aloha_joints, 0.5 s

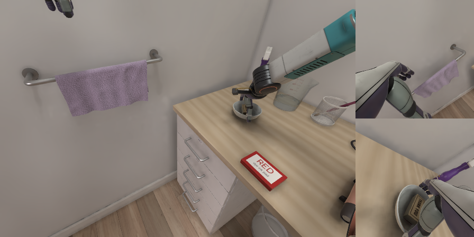R joints -20 124 -18 103 56 -31 95, 466 -574 806, -8 -8 -99, 77 -64 -1, 93, tips 15 -35 107, 22 122 106, 4 124 110, -13 121 110, -29 113 89. L joints 110 6 -52 79 55 -116 56, 573 -40 1187, 0 0 -100, -100 0 0, 93, tips 15 10 122, 21 -103 119, 4 -105 123, -13 -106 119, -28 -102 98. Torso joints 288. Camera 149 -43 1204, 67 -39 -63, -50 -86 0
[1.914, 0.096, -0.906, 1.373, 0.959, -2.019, 0.982, 1.00, 0.015, 0.010, 0.122, 0.021, -0.103, 0.119, 0.004, -0.105, 0.123, -0.013, -0.106, 0.119, -0.028, -0.102, 0.098, -0.355, 2.170, -0.307, 1.805, 0.980, -0.543, 1.653, 1.00, 0.015, -0.035, 0.107, 0.022, 0.122, 0.106, 0.004, 0.124, 0.110, -0.013, 0.121, 0.110, -0.029, 0.113, 0.089, 0.288]

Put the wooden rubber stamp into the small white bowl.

[1.915, 0.093, -0.907, 1.368, 0.959, -2.016, 0.979, 1.00, 0.015, 0.010, 0.122, 0.021, -0.103, 0.119, 0.004, -0.105, 0.123, -0.013, -0.106, 0.119, -0.028, -0.102, 0.098, -0.332, 2.149, -0.318, 1.822, 0.944, -0.553, 1.675, 1.00, 0.015, -0.028, 0.113, 0.022, 0.116, 0.110, 0.004, 0.120, 0.114, -0.013, 0.115, 0.114, -0.029, 0.110, 0.093, 0.288]
